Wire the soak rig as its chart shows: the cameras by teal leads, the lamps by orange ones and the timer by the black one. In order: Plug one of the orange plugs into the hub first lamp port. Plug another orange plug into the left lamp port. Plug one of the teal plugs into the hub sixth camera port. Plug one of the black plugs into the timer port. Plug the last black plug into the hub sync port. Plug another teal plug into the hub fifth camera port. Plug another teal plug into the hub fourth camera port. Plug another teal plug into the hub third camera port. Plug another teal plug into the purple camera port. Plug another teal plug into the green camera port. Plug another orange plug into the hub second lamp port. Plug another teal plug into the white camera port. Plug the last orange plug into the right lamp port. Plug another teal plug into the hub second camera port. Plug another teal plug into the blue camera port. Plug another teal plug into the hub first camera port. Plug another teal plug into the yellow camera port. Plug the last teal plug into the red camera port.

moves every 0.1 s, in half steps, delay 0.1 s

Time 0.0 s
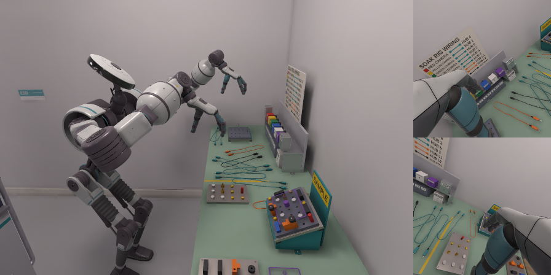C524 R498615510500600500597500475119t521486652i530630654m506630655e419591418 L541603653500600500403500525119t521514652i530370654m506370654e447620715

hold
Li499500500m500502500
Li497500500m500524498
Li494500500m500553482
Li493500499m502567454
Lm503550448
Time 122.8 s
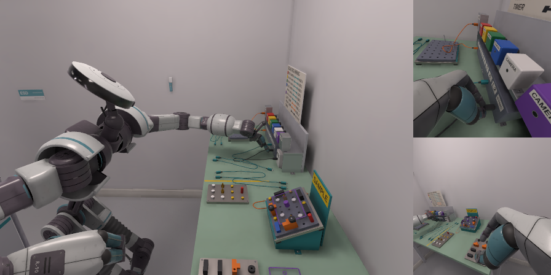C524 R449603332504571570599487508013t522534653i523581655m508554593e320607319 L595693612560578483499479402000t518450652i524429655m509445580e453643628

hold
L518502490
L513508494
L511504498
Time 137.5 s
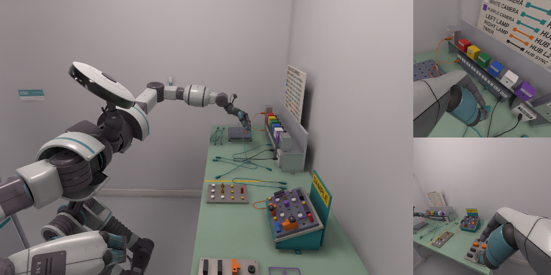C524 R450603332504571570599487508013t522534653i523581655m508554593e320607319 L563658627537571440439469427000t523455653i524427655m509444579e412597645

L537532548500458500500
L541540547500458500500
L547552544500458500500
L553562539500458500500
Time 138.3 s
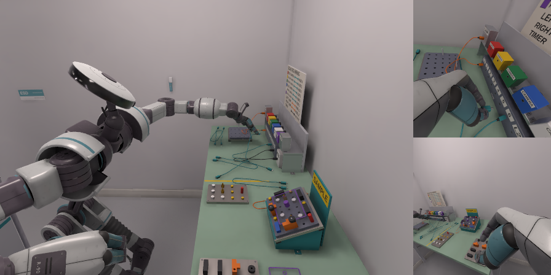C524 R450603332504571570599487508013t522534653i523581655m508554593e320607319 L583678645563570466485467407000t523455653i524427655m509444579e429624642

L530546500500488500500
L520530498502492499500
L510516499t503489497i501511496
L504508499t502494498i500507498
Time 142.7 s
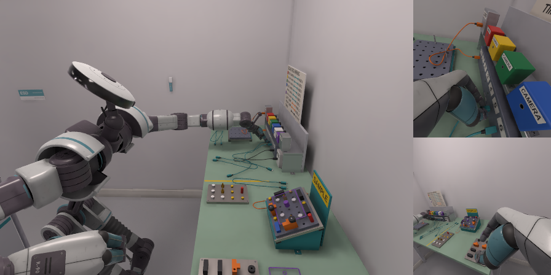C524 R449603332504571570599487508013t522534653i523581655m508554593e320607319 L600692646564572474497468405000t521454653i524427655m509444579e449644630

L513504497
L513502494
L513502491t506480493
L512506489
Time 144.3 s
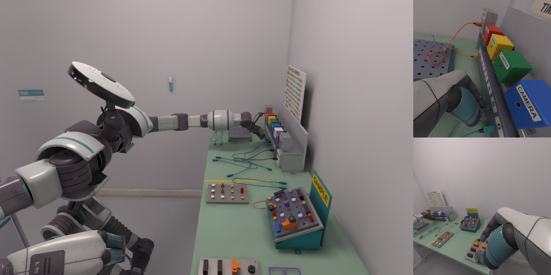C524 R449603332504571570599487508013t522534653i523581655m508554593e320607319 L601692645564572474497468405000t523454653i524427655m509444579e450645629

L512504492
L512506489
hold
L512508489
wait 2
L506504495t503489497i502512496
L502502499t499500500i500501500
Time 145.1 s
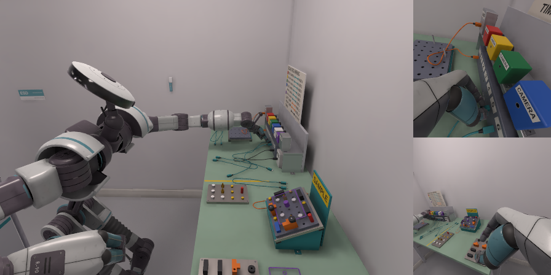C524 R449603332504571570599487508013t522534653i523581655m508554593e320607319 L601692645564572474497468405000t522454653i524427655m509444579e450645629

Lt500501500i500499500
L503502497
Lt500501500
Li500500499
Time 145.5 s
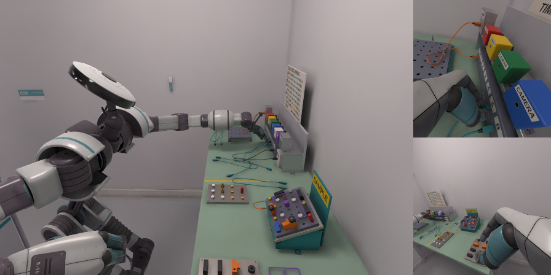C524 R449603332504571570599487508013t522534653i523581655m508554593e320607320 L602692645564572473496468405001t522455653i524424655m509444579e450645629

Lt500506500i499497499m500500501
Lt500506500i499496499m500499504
Lt500506500i500496500m500501508
Li500498500m500504508
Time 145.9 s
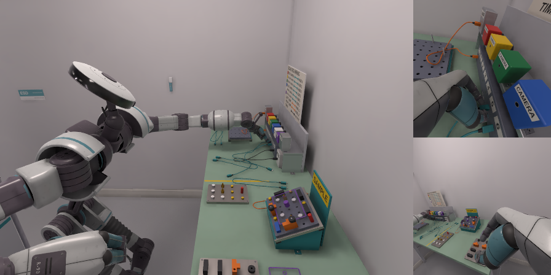C524 R450603332504571570599487508013t522534653i523581655m508554593e320607320 L602692645564572473496468405006t522460653i523422654m509444580e450645629

Li500501501m500501508
Lm500498504
L498498501t500503500i500499500m500498504
L490492504
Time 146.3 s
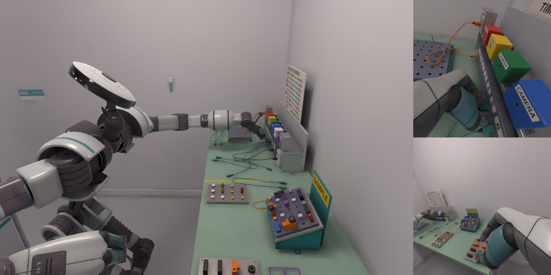C524 R450603332504571570599487508013t522534653i523581655m508554593e320607320 L601692645564572473496468405009t522462653i523420655m509445589e450645629

L477484507m500501503
L460472512e460464530
L451466514e454452535
L464474510e466464525
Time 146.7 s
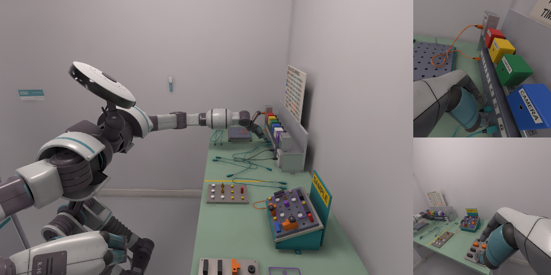C524 R450604332504571570599487508013t522534653i523581655m508554593e320607320 L597689646564572474497468405013t522465653i523419655m509445593e446642632

hold
hold
hold
hold
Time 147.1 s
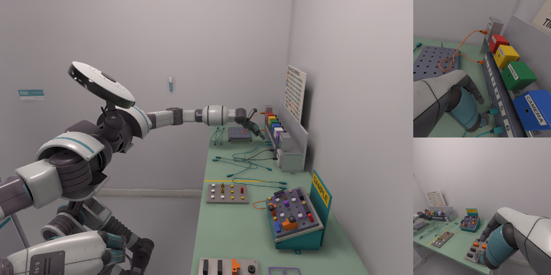C524 R449603332504571570599487508013t522534653i523581655m508554593e320607320 L592686647565572473496468405013t522465653i523419655m509445593e441637635

Le500510497
Le500524494
L500500500e502538490
Le502544487
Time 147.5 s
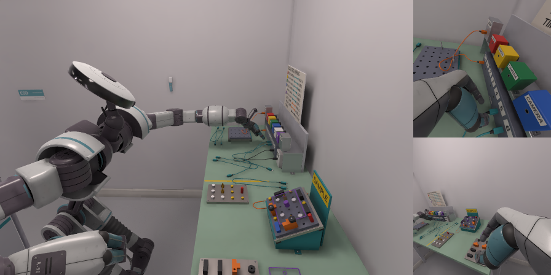C524 R449603332504571570599487508013t522534653i523581655m508554593e320607320 L593685647564572473496468405013t522465653i523419655m509445593e441639635

Le504550483
Le504554480
Le506558476
Le509558474
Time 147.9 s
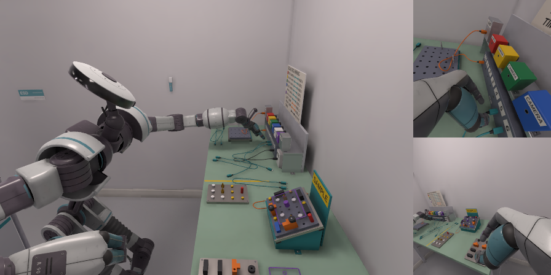C524 R450603332504571570599487508013t522534653i523581655m508554593e320607320 L593686647564572473496468405013t522465653i523419655m509445593e442649632

Le510560469
Le512562465
Le517562461
Le518560457
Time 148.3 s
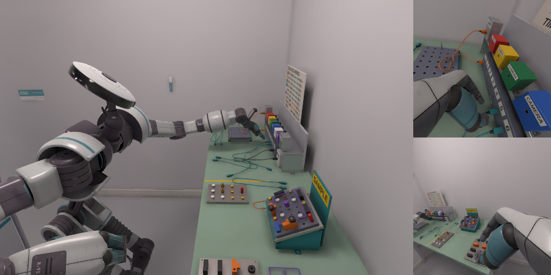C524 R450603332504571570599487508013t522534653i523581655m508554593e320607320 L593686648564572473496468405013t522465653i523419655m509445593e444661626

L500500500e518552460
Le512530474
hold
hold
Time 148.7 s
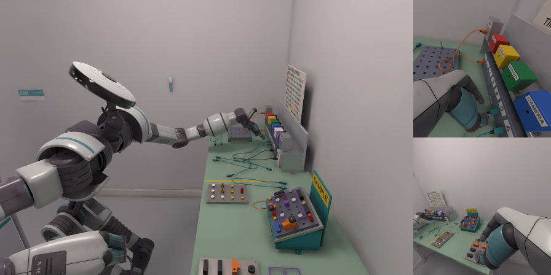C524 R450604332504571570599487508013t522534653i523581655m508554593e320607320 L592686647564572473496468406013t522465653i523419655m509445593e447671619

hold
hold
L498498501
L481490506502506499500
L458478513502514499500
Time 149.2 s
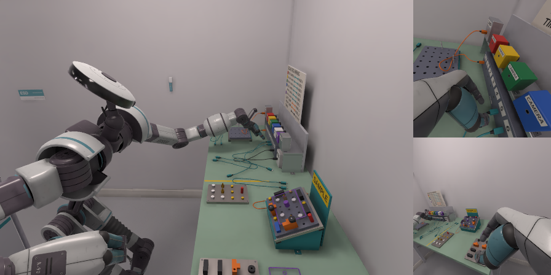C524 R450604332504571570599487508013t522534653i523581655m508554593e320607320 L593686648564572473496468405013t522465653i523419655m509445593e447671619

L432464523502526496500
L416454529502534493500
L410450534502538493500
L413454534500538494500
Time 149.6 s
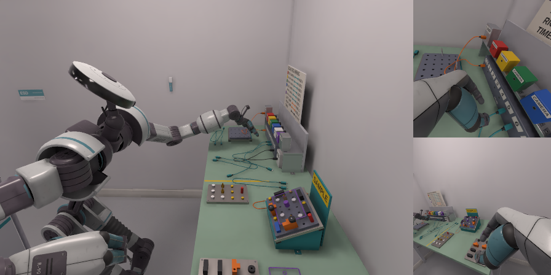C524 R450604332504571570599487508013t522534653i523581655m508554593e320607320 L581679651562571465481470406013t522465653i523419655m509445593e433668626

L421462535499538493500
L425470536499540493500
L431478540499540493500
L434484540499540493500
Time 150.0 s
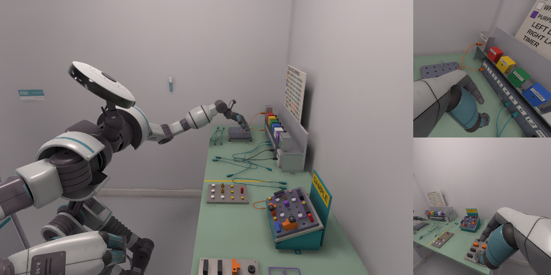C524 R450604332504571570599487508013t522534653i523581655m508554593e320607320 L564671657554568450456472414013t522465653i523419655m509445593e418667631

L437492540499540493500
L438500539499538490500
L440508537499538490500
L441516536499538490500
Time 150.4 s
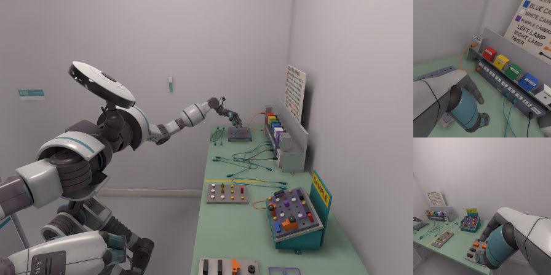C524 R450603332504571570599487508013t522534653i523581655m508554593e320607320 L550669664542565437433476430013t522465653i523419655m509445593e413669631

L441518536501538489500
L441526533502538487500
L438534533502536487500
L438544533501536486500
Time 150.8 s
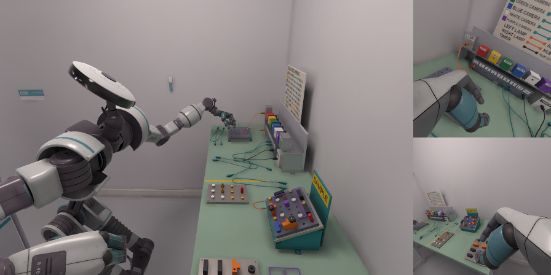C524 R450603332504571570599487508013t522534653i523581655m508554593e320607320 L537673670530563428416483449013t522465653i523419655m509445593e412670631

L437556531499536487500
L439564530499536487500
L449562527499530490500
L461556519499522493500
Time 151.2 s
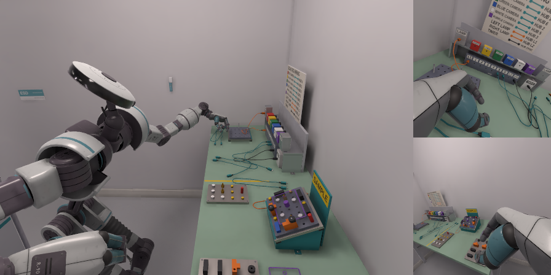C524 R450603332504571570599487508013t522534653i523581655m508554593e320607320 L524683676518561423404492472013t522465653i523419655m509445593e414669631

L475542511500514497500
L484530506500508500500
L493514504500504500500
hold
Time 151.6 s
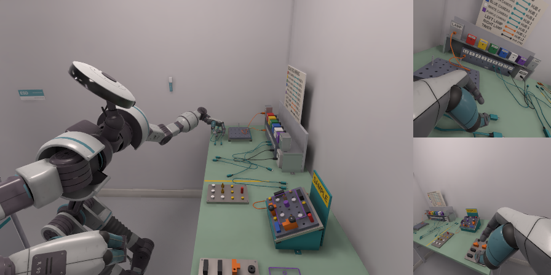C524 R450603332504571570599487508013t522534653i523581655m508554593e320607320 L518692679511560421402496483013t522465653i523419655m509445593e417668631

hold
L506508476501506502500
L509516452501510502500
L512522441501512502500
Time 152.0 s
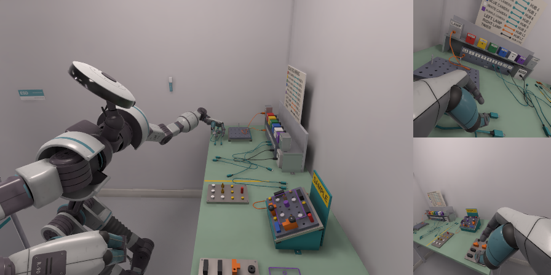C524 R450603332504571570599487508013t522534653i523581655m508554593e320607319 L517693679511560421401496484013t522465653i523419655m509445593e418668631

L510522448500510500500
L506526465
L503528482
L502528496
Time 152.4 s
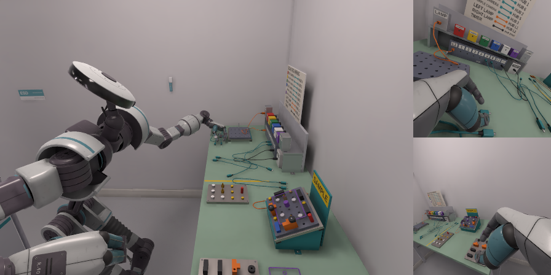C524 R450604332504571570599487508013t522534653i523581655m508554593e320607319 L519698667504561421400496492013t522465653i523419655m509445593e416674627

L500526500
L500516500
Lt499500500
Li499500500
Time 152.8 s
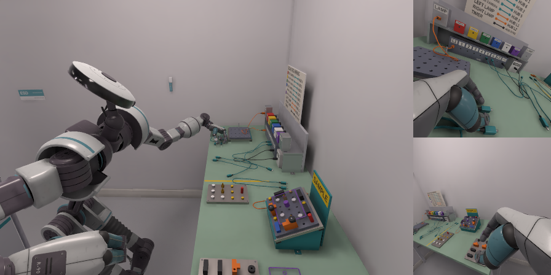C524 R450603332504571570599487508013t522534653i523581655m508554593e320607320 L519702667505560420400496491013t523465653i524419654m509445593e417675626

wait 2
Lt499494499i500504499m500500499
Lt500489498i501509498m500501496
L500506500t500486497i501512497
Li501510497m500500496
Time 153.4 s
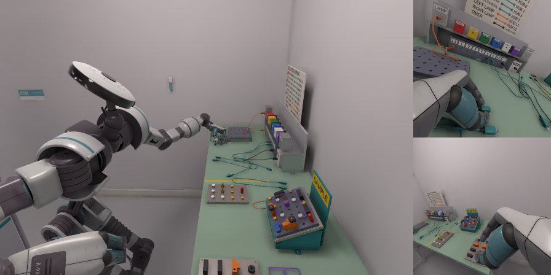C524 R450604332504571570599487508013t522534653i523581655m508554593e320607320 L519702666504560420400496491003t524459652i524425653m509446590e417675626

Lt499492497i501507498m500500496
L500502500t499492498m500500496
Lm500500496
Li501507498m500500496
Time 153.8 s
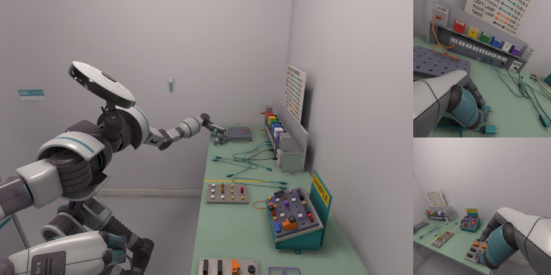C524 R450604332504571570599487508013t522534653i523581655m508554593e320607320 L519702666504560420400496491000t524456652i524427653m509446586e417675626

Li501508498m500500496
Lm500500496
Lt498492498
Li501508498m500499498
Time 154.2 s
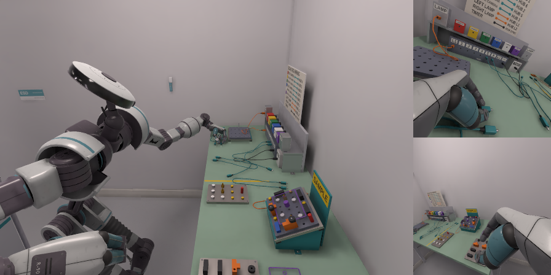C524 R450604332504571570599487508013t522534653i523581655m508554593e320607320 L519702666504560420400496491000t524456652i524427653m509446581e417675626

hold
Lt499491497i502509497m500499499
hold
hold
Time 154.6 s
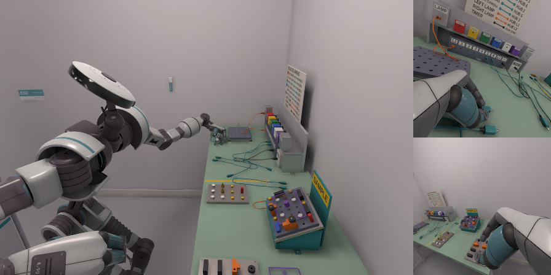C524 R450604332504571570599487508013t522534653i523581655m508554593e320607320 L519702666504560420400496491000t524456652i525427653m509445579e417675626

hold
hold
hold
hold
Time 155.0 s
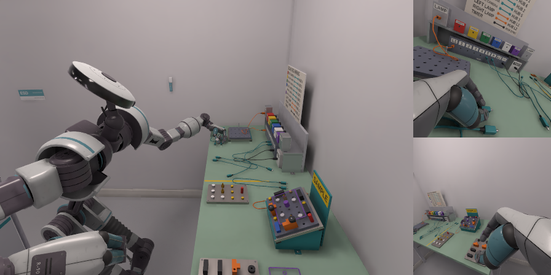C524 R450604332504571570599487508013t522534653i523581655m508554593e320607320 L519702666504560420400496491000t524456652i525427653m509445579e417675626

hold
L500490500
L502476499
L504452499500500500500t500493498i501507498
L508432501500496503500t500497500i500503500m500500499
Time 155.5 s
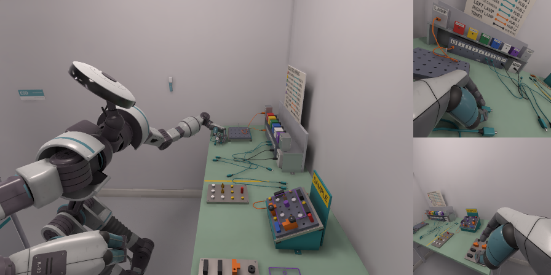C524 R450603332504571570599487508013t522534653i523581655m508554593e320607320 L520699666504560420400496491000t523456652i525427653m509445579e417675627

L518412500498490504500t500498500i499502500
L530402498497484505500m500499500
L544402496497478508500t501496499i500504499m500500501e498474515
L557408495496470511500t501494498i501505498
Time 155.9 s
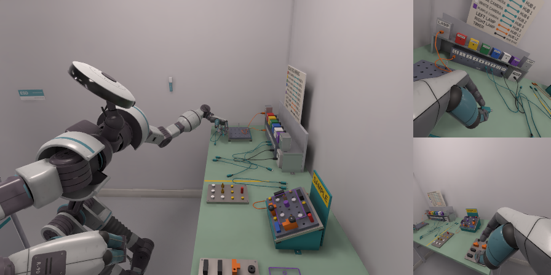C524 R450603332504571570599487508013t522534653i523581655m508554593e320607320 L524681666509559420402492484001t522457653i524427654m509444578e416672629

L563426493494464511500t501493498i501507498
L564440494494462511500t501492497i501508497
L563456493492460509500t501491497i501509497m500500499
L563464493494460508500t501490497i501510497
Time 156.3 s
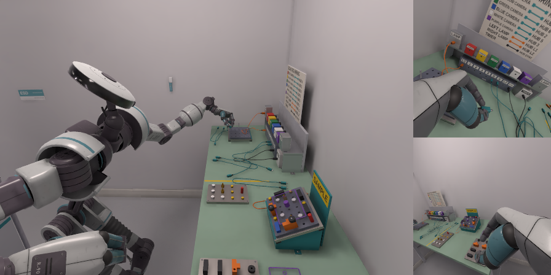C524 R450604332504571570599487508013t522534653i523581655m508554593e320607319 L538667666523558422409483461000t523456652i524427654m509445579e417667631

L560478490494460508500
L557480489494460505500
L555486489494458505500t502489497i502510497
L552490489495458504500
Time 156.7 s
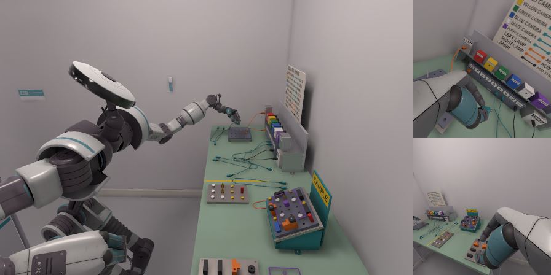C524 R450603332504571570599487508013t522534653i523581655m508554593e320607319 L551661664540556428424476439000t523456652i524427654m509445578e417666632

L548494487495458504500
L546498486497458503500
L546504486498458501500
L545510484498460501500
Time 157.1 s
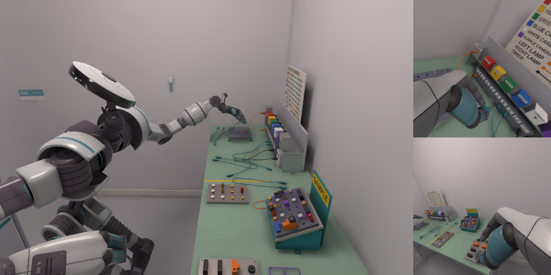C524 R450603332504571570599487508013t522534653i523581655m508554593e320607319 L561660662558556440445472421000t523456652i525427654m509445578e417667631

L546522483498460501500
L549532483500458503500
L559550483501458502500
L565564483501460502500
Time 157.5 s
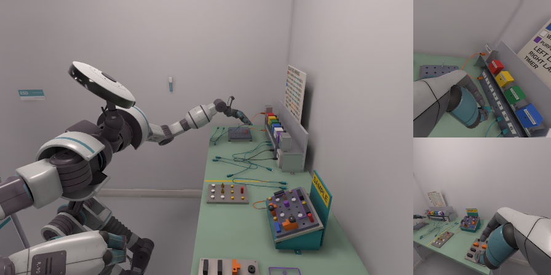C524 R450603332504571570599487508013t522534653i523581655m508554593e320607319 L571664660571556458470471409000t523455652i525427654m509445578e420669630

L569580485501466502500
L567586489501474502500
L557580489500482500500
L544566493500488500500
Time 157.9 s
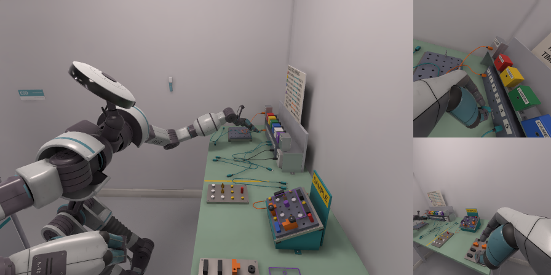C524 R450604332504571570599487508013t522534653i523581655m508554593e320607319 L585680658578557474490471405000t523455652i525427654m509445578e430674624

L531546496500492500500
L520532498
L510516499
L502508499501498502500t502494499i501507498
